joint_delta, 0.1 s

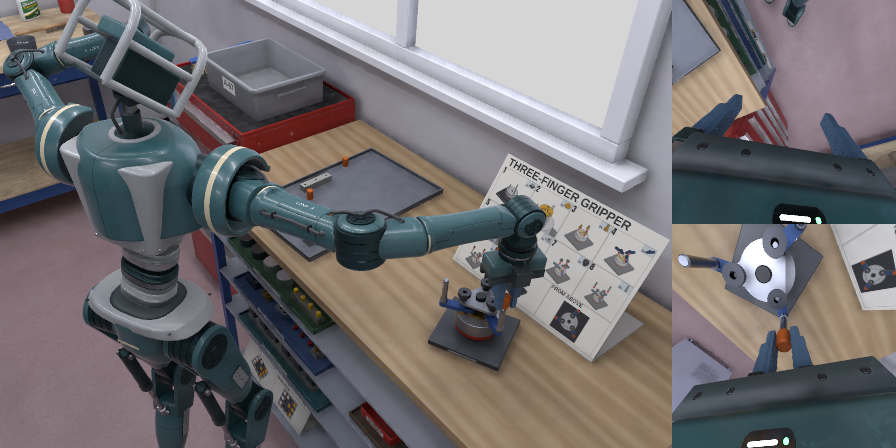R joints 66 109 -74 63 -80 88 -84, 172 -754 168, 0 0 -100, 64 -77 0, 18. L joints 118 64 -88 124 -64 105 -91, 330 248 297, 0 0 -100, -42 91 0, 110. Torso joints 470. Base. Camera -762 -862 1023, 71 37 -60, 45 -89 -1

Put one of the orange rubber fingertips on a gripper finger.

R500502497504501497502496 B500500500
